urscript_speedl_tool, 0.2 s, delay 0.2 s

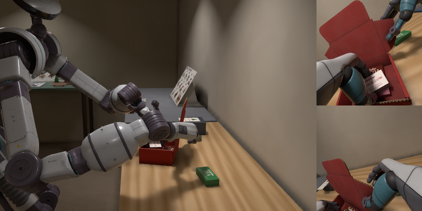R 101 427 1217, -3 58 82, 100 0 3, 45, tips 21 25 154, 30 90 154, 6 90 154. L -11 499 1354, 0 100 -3, -100 0 -9, 46, tips 21 -22 153, 30 -88 155, 7 -88 154. Base. Camera 566, 0 23 97, 100 0 0

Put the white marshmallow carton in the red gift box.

speedl(in_tool([-0.018, -0.026, -0.046, 0.14, 0.01, -0.11]), a=5) # right
rq_move(162) # right
set_thumb([0.000, 0.000, 0.000]) # right
set_index([0.000, 0.000, 0.000]) # right
set_middle([0.000, 0.000, 0.000]) # right
speedl(in_tool([0.000, 0.000, 0.000, 0.00, 0.00, 0.00]), a=5) # left
rq_move(188) # left
set_thumb([0.000, 0.000, 0.000]) # left
set_index([0.000, 0.000, 0.000]) # left
set_middle([0.000, 0.000, 0.000]) # left
set_base([0.000, 0.000, 0.00])
